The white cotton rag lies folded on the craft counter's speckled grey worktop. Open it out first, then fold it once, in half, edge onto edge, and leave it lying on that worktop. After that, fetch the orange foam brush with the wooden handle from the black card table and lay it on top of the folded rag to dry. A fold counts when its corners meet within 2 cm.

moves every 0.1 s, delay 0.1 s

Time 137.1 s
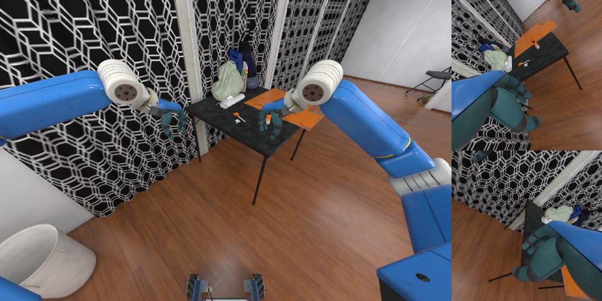C543 R536573359501600500458500591039t515520624i521574625m504574625e609564295 L455573359500600500457500410040t515481624i521426625m504425625e381534281 E500543

B563547460
B563548460
B562547461
B563547461
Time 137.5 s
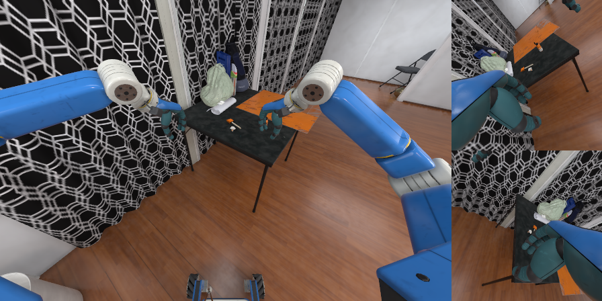C543 R536573358501600500458500591039t515520624i521574625m504574625e608564296 L455573359500600500457500410040t515481624i521426625m504425625e379534285 E500543

B563547461
B561546462
B559545463
B557543464
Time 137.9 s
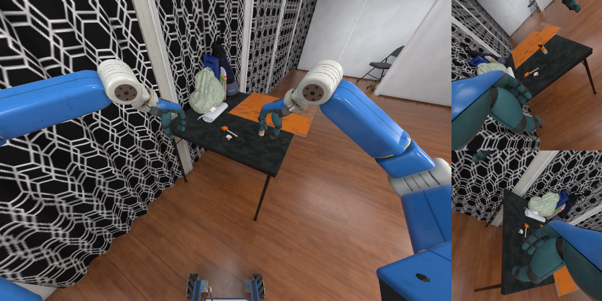C543 R536574358501600500458500591039t515520624i521574625m504574625e608564295 L455574358500600500457500410040t515481624i521426625m504425625e380534285 E500543

B557543464
B556543465
B554541466
B553541466
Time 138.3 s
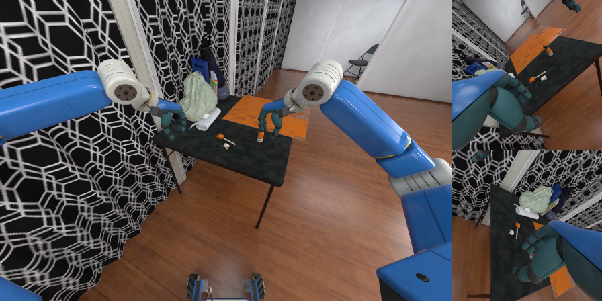C543 R536573358501600500458500591039t515520624i521574625m504574625e608564296 L455573359500600500457500410040t515481624i521426625m504425625e379534285 E500543

B551539468
B549537470
B547535471
B544534472
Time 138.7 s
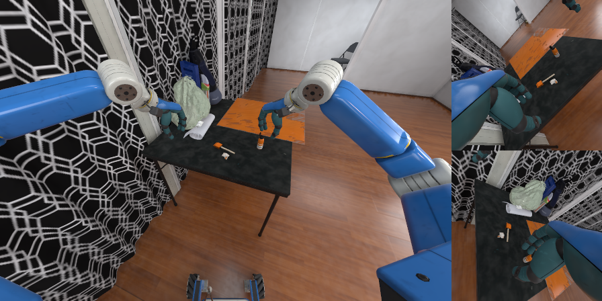C543 R536573358501600500458500591039t515520624i521574625m504574625e609564295 L455574359500600500457500410040t515481624i521426625m504425625e381534282 E500543

B542533473
B540531474
B538529476
B536528478
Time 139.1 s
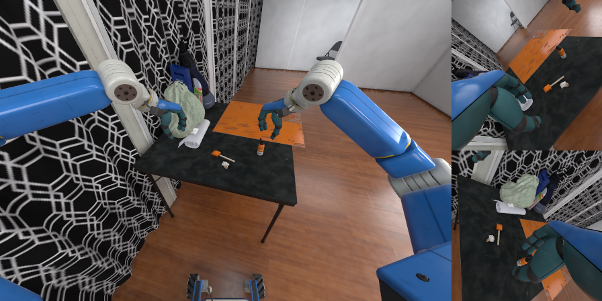C543 R536573358501600500458500591039t515520624i521574625m504574625e609564295 L455573359500600500457500410040t515481624i521426625m504425625e380534282 E500543

B533526480
B530524481
B528522482
B525519484
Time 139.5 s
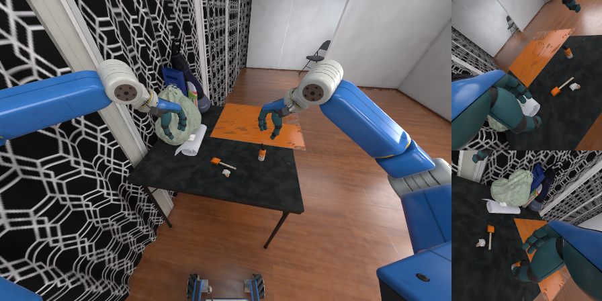C543 R536573358501600500458500591039t515520624i521574625m504574625e609564295 L455573359500600500457500410040t515481624i521426625m504425625e380534283 E500543

B522517486
B519515487
B517514489
B514511491
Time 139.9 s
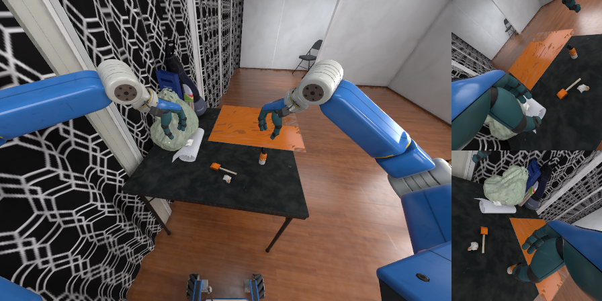C543 R536573358501600500458500591039t515520624i521574625m504574625e608564296 L455573359500600500457500410040t515481624i521426625m504425625e379534285 E500543

B511509493
B508506495
B505504497
hold
